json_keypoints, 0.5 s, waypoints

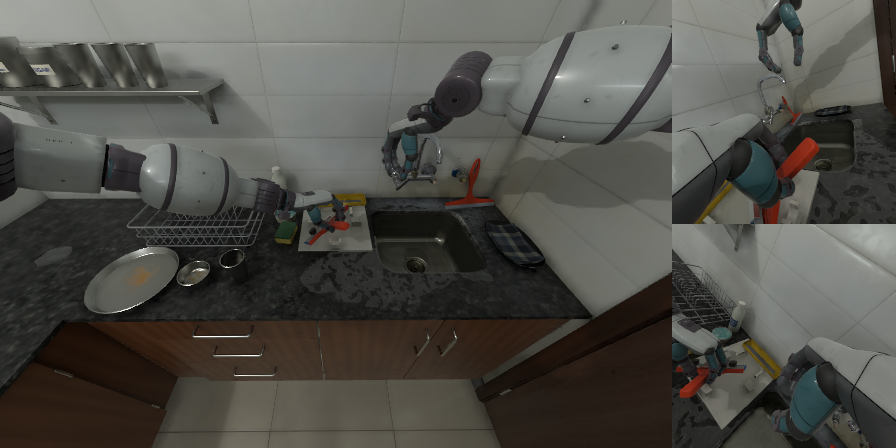R 761 -177 335, 0 0 -100, 93 36 0, 38, tips 21 29 153, 34 87 154, 9 87 154. L 735 3 144, -1 -46 -89, -60 71 -36, 17, tips 22 -40 153, 29 -79 154, 5 -77 154. Base. Head 0 42. Camera 180 0 645, 74 0 -67, 0 -100 0
{"right": {"points": [760.7, -177.0, 455.0, 734.0, -187.5, 335.0, 787.8, -166.9, 335.0], "thumb": [20.8, 29.0, 153.0], "index": [34.0, 87.2, 154.4], "middle": [9.0, 86.9, 154.3]}, "left": {"points": [736.2, 57.9, 250.7, 723.8, 16.4, 137.3, 746.3, -10.2, 150.7], "thumb": [22.0, -40.3, 153.1], "index": [29.0, -79.1, 154.1], "middle": [4.9, -77.0, 153.5]}, "base": [0.0, 0.0, 0.000], "head": [-0.002, 0.735]}

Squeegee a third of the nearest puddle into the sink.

{"right": {"points": [760.4, -177.0, 455.2, 733.5, -187.5, 335.2, 787.7, -166.8, 335.3], "thumb": [20.3, 29.2, 153.0], "middle": [8.9, 86.8, 154.2]}, "left": {"points": [759.4, 33.1, 247.6, 767.1, 13.6, 128.9, 774.9, -6.5, 134.8], "thumb": [26.6, -80.3, 135.1], "index": [29.4, -51.3, 142.7], "middle": [5.8, -65.5, 148.4]}}
